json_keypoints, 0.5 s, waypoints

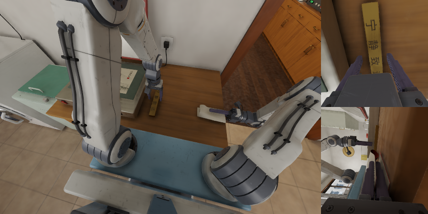R 598 -205 797, 0 100 0, -1 0 -100, 2. L 597 130 824, 0 0 -100, 1 -100 0, 58. Camera 228 15 1335, 52 12 -84, 22 -98 0
{"right": {"points": [597.8, -325.4, 797.0, 598.1, -205.4, 808.1, 598.0, -205.4, 786.3]}, "left": {"points": [597.2, 130.0, 944.1, 597.5, 90.6, 824.2, 596.3, 168.6, 824.0]}}

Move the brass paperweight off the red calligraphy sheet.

{"right": {"points": [597.9, -325.4, 796.9, 598.1, -205.4, 807.1, 598.0, -205.4, 787.1]}, "left": {"points": [603.1, 130.3, 917.0, 603.8, 91.1, 797.1, 602.8, 169.0, 796.9]}}
